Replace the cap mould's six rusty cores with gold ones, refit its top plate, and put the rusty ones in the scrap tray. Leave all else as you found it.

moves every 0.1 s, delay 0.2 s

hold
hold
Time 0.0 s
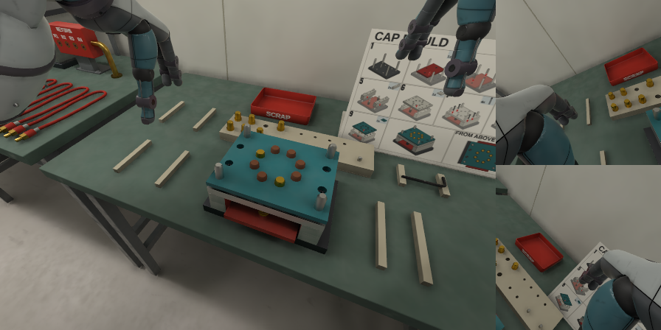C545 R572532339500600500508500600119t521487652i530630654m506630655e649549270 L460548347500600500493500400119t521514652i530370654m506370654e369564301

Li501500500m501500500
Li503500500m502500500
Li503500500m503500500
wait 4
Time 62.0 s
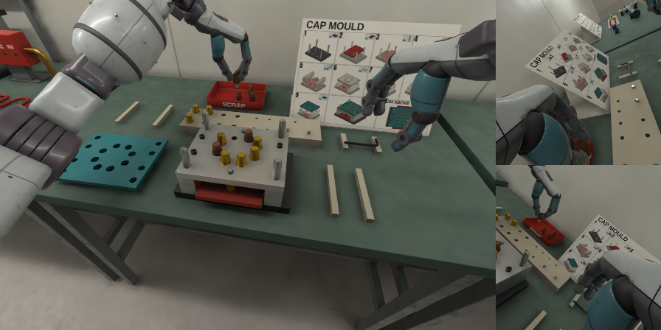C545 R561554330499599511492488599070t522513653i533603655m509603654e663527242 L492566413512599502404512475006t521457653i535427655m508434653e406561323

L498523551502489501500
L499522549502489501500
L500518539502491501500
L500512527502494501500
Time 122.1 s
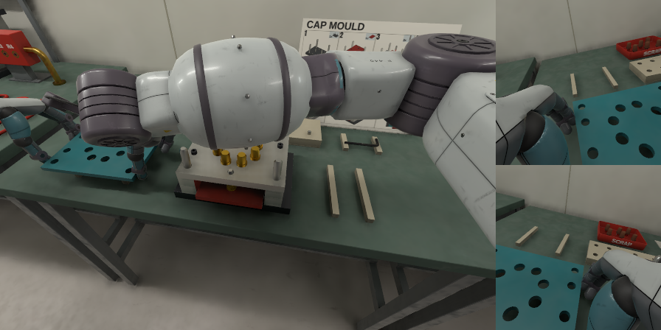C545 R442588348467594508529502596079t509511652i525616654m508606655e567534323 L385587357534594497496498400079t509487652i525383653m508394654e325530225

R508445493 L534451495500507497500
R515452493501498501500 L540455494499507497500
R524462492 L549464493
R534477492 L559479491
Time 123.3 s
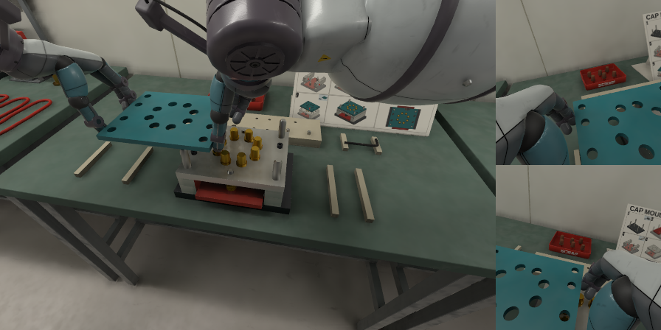C545 R491561339469595509533502594079t509512652i525616653m508606655e611520306 L435562351536593495493497400079t508487652i525383653m508394654e333553253

R543498492 L566499488
R535498493 L558498489e529515543
R525499495 L548498490
R512503497 L534503491
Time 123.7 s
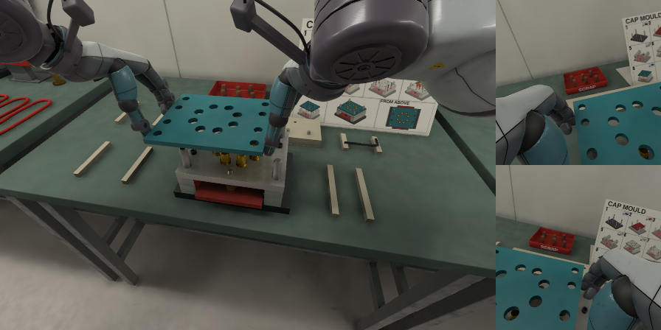C545 R513560335469595509533502594079t509512652i525617653m508606655e633522290 L458562348536593495493497400079t508487652i525383653m508394654e344562272

R500507498 L523508493
R492505500 L515506494
R490501500
L512499495
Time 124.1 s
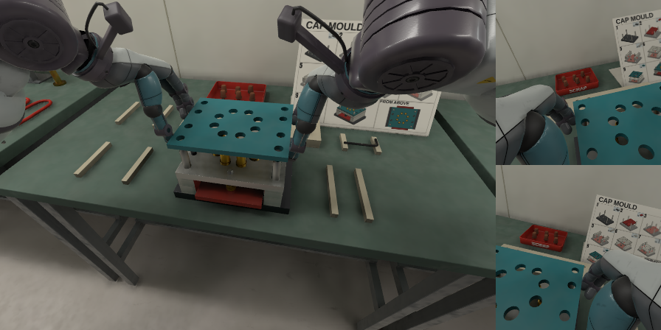C545 R522563334469595508533503594079t509512652i525617653m508606655e642525280 L466564347536593495493497400078t508487652i525383653m508394654e350565280

hold
R489499500
R489502500501495502500 L512501494
R488504500 L512502493501505499500
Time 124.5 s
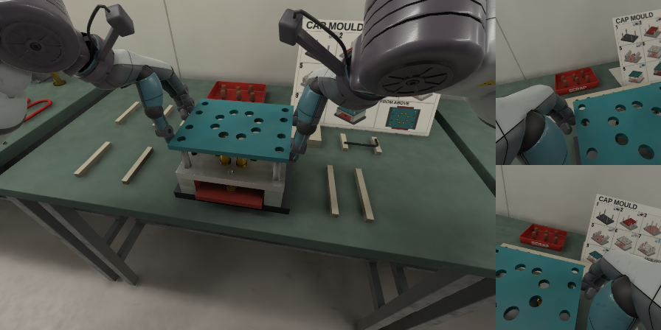C545 R522563334469595508533502594079t509512652i525617653m508606655e642526280 L466564346536593495493497400078t508487652i525383653m508394654e350565280

R489505499501495503500 L512503493501504500500
R489505499 L512503493
R489506499 L512505494
R488506500 L512507495500505499500
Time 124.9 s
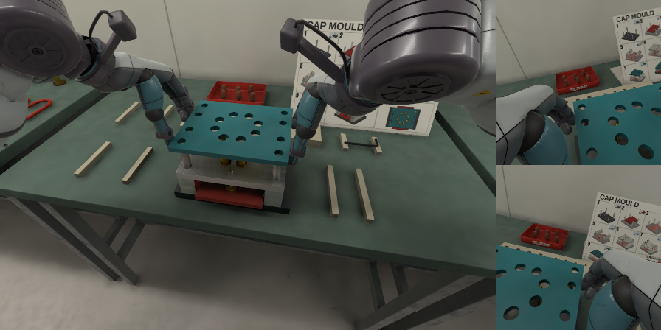C545 R522565334467594508532503595079t509512652i525617653m508606655e643527279 L466565346535593495494498400078t508487652i525383653m508394654e350565280

R488506500500495499500 L513509495501505502500
R487507500500495495500 L514509495501505505500
R487507500499495493500 L514510495501505507500
R487508500499495493500 L514510495502505507500
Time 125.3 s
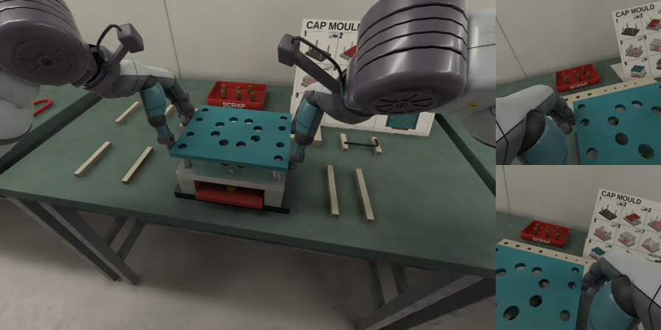C545 R522569334470595508532503595079t509512652i525617653m508606655e643529280 L466568346532595496494498400079t508487652i524383653m508394654e350566280

R488508500499495494500 L514509495502505506500
R488507500500495495500e485494514 L513507495502505505500
R488506500500496495500 L513507495501506505500e509501511
R488506500500496496500 L513507495501506504500
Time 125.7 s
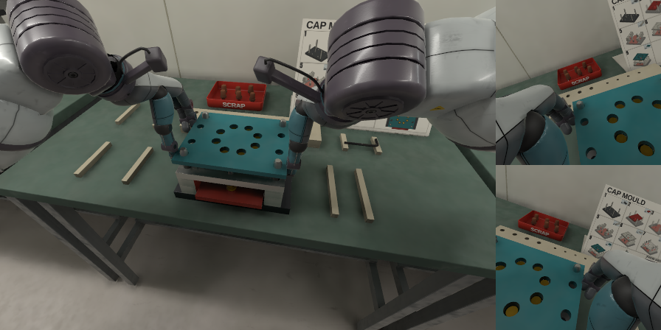C545 R521573334480598505532502595079t509512652i525617653m508606655e638528285 L466572345521598498494499400079t508487652i524383653m508394654e353567284

R488504500500495496500 L514505496501505504500
R491505500499495496500t512499501 L512507496501505504500
R497500501 L505502499
R505499501 L497499502
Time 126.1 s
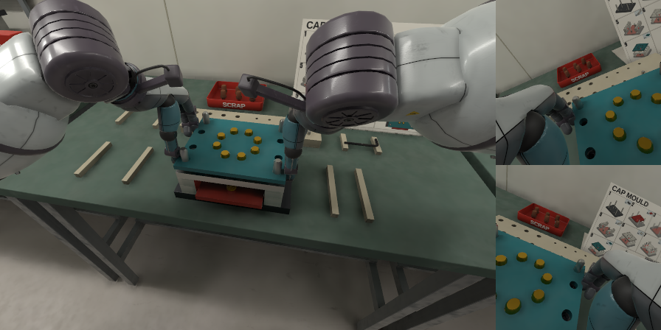C545 R521576334488599504531500595079t509512652i525617653m509606655e634526289 L467576346513599499494500400079t508488652i525383653m508394654e356567287

R511499501 L492498504
R514498500 L489499505
R515499499 L487500504
R514499498 L487500503
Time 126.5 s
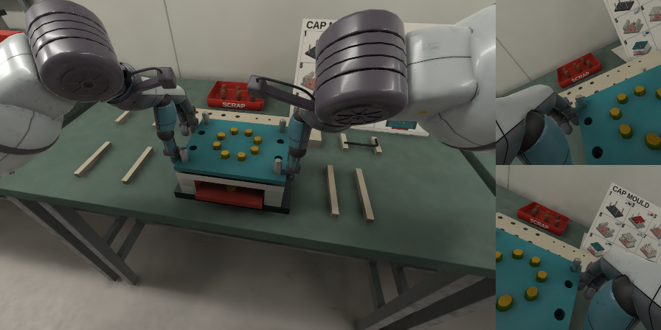C545 R525576334489599503529500596078t520510653i533612655m509605655e636526287 L464576347512599499490500400079t519490654i533388655m509394654e354566285

L491500501500500500500
R503500499t500502500i500497500m500498500 Lt500499500i500503500m501502500
Ri500495500 Lt500497500i500505500
Rt500502500i500495500 L500500501i500505500m500502500
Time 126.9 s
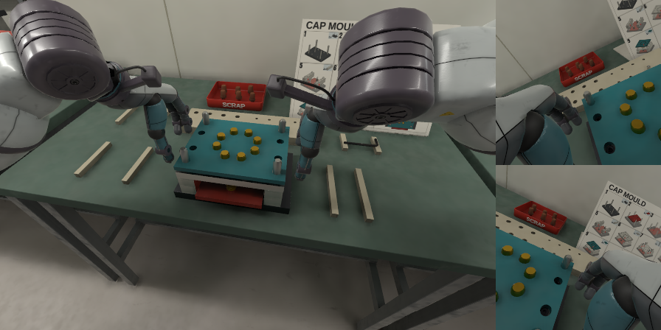C545 R529576334488599503528500596078t521510653i534612655m509605655e641526282 L459576348513599499489500401078t521490654i534389655m509394654e350565281

Ri500495500 Li500505500
Ri500499500m500499500 Lt500501500i500501500m500501500
R501496500t500498500i500503500m500502500 L499495500t500504500i500497500m500498500
R503489500t500488501i500509501m500512501 L498488500t500513500i500490501m500488501
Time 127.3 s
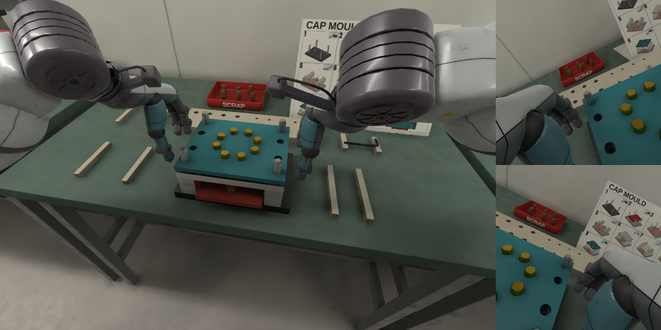C545 R529576334489599503528501596072t521512653i533605655m509604655e641526281 L459576348513599499489500401071t521487654i533395655m509396654e350565281

R506478499t500479500i500516501m500523501 L494477500t500522499i500483501m500477501
R511467496t501480499i500516500m500523500 L489467499t501520499i500484500m500477500e497483502
R516461492t501487497 L482461497t501513498m500486499e492478497
R520460487i500507498 L477461494i500493498
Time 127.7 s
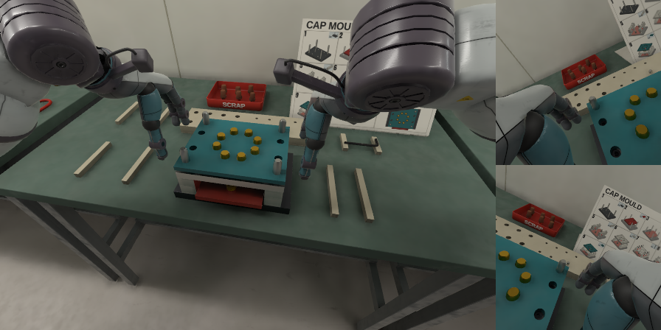C545 R530571333489599503528500596097t521499654i534617656m509616656e642524280 L458571348513599499489500401098t521501654i534383656m509383656e350563281

R523463484t500497499i500504499m500501499 L474464492
R524466482 L472465492i500497499
R521472484e514487474 L475471493
R515480488e509489481 L481479495
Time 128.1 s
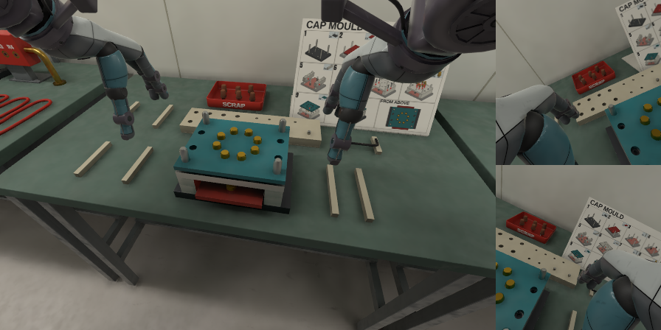C545 R540553328488599503528500596119t522486652i534629654m509630655e648518271 L448554346513599499489500401119t522514652i534370654m509370655e346555278

R508488493e505495490 L489489497
R503495498
L499500501
hold
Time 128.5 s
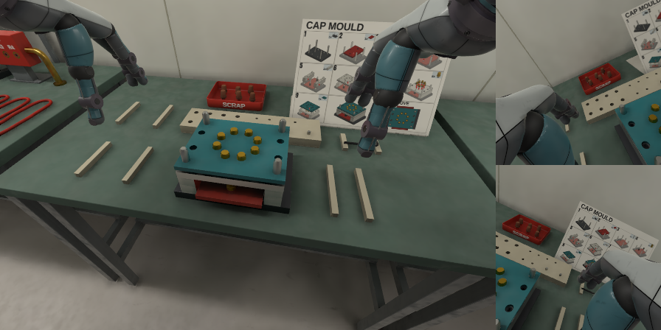C545 R545546323488599503528500596119t522486652i534630654m509630654e653515263 L441546344513599499489500401119t522514652i534370654m509370655e342550274

hold
R500500499
hold
hold
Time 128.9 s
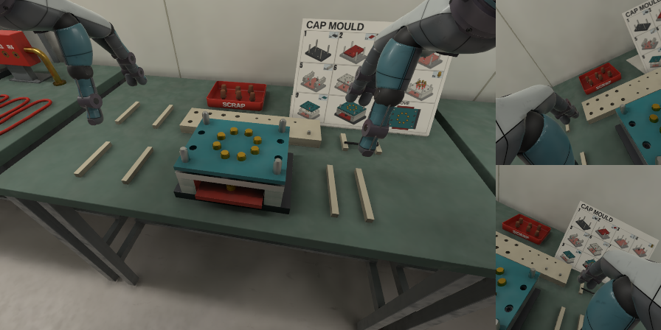C545 R545546323489599503528500596119t522486652i534630654m509630654e652515263 L441546344513599499489500401119t522514652i534370654m509370655e342550273

hold
hold
hold
hold
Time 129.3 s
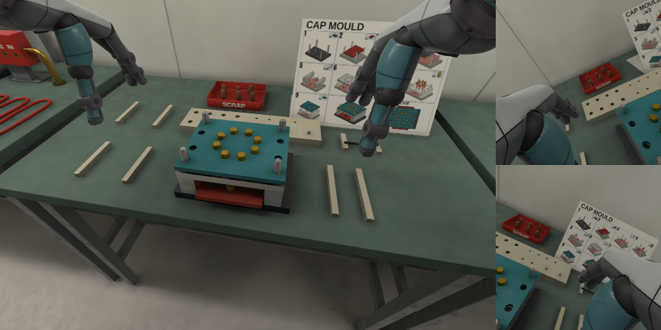C545 R545546323489599503528501596119t522486652i534630654m509630654e653515262 L441546344513599499489500401119t522514652i534370654m509370655e342550273

hold
hold
hold
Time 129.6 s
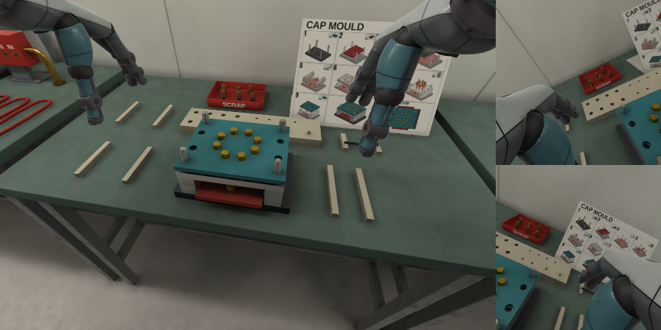C545 R545546323489599503528501596119t522486652i534630654m509630654e653515262 L441546344513599499489500401119t522514652i534370654m509370655e342550273

hold
hold
hold
hold
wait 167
done
